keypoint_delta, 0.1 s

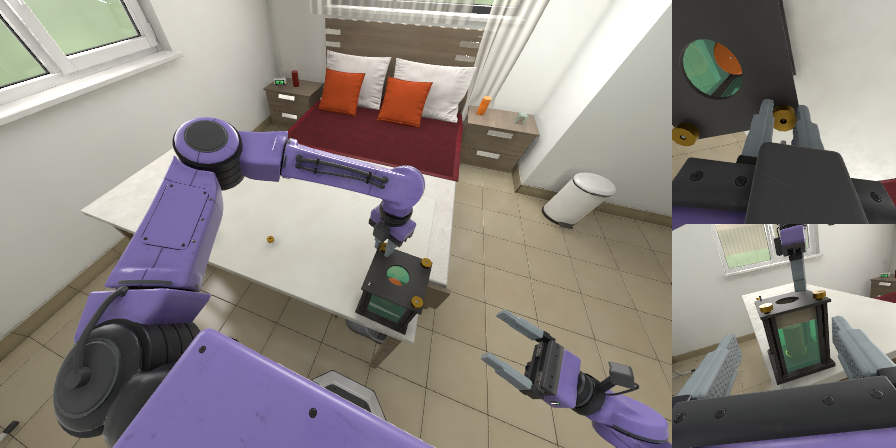R 330 503 115, -77 -4 63, 63 0 77, 94. L 128 505 334, 0 100 0, -67 0 74, 24. Base. Camera 692, 0 77 63, 100 0 0

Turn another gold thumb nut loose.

R500500500 L500500499499500493501500508 B500500500
